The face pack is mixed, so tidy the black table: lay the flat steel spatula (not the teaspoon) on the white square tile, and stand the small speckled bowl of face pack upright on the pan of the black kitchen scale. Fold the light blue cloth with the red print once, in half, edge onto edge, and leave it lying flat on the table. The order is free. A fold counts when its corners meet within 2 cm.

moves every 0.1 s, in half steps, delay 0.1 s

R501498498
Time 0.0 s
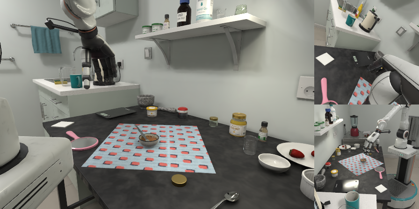C513 R437526438500600499507501600136t521485675i530648677m506649678r482650673l460647646e427411316

hold
Ri501500500m501500500r500485502l500497502
Ri503500500m502500500r501441491l502469509
Rm503500500r502418458l509424494
Ri502501500r503434425l510416453
Rr502473443l505453435
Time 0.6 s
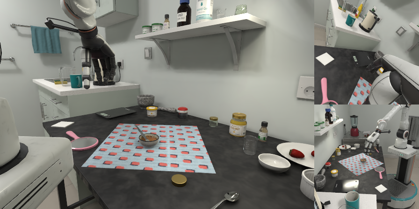C513 R437526438500600499507501600136t521485675i533648677m508649678r484570643l467583648e427411315

Rr501495474l502490452
Rr501500496l500500485
Ri501499500r501500493l501500494
R507506499498502504500t500506502i500494501m500494500r500501494
R519514497495508506500t500511501i500490500m500488500
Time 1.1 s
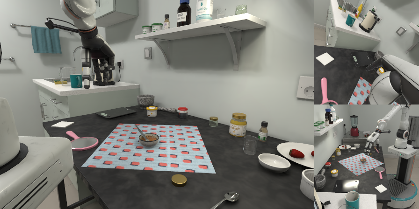C513 R437527438499600499508501600136t521486676i533641679m509647678r486557595l470555585e427411316

R535524496491514511500t500511501i500494499m500488500
R546534495488518517500t500511500i501496498m500488500
R555542494485522519500t500511500i501493499m500488500
R558544493484524521500t500511500i500489500m500488500
R561546492482526520500t500511500i500489500m500488500
